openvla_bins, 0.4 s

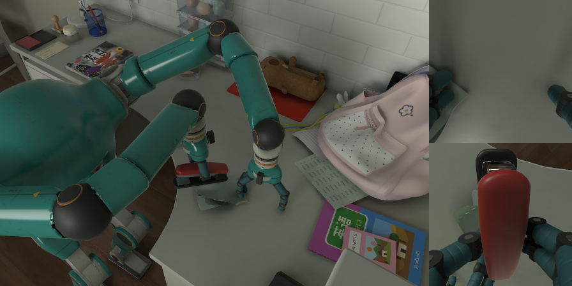R -35 74 915, 9 65 75, -34 -69 64, 16, tips 0 -16 144, 12 15 145, -12 19 146. L 131 154 965, 2 74 67, 88 30 -36, 99, tips 0 59 146, 12 -57 146, -12 -57 147. Camera 829, -1 -69 -73

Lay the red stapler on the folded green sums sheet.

130 137 129 128 123 123 2 128 128 128 128 128 128 128 128 128 128 128 128 128 128 128 201 128 128 128 128 128 129 128 127 128
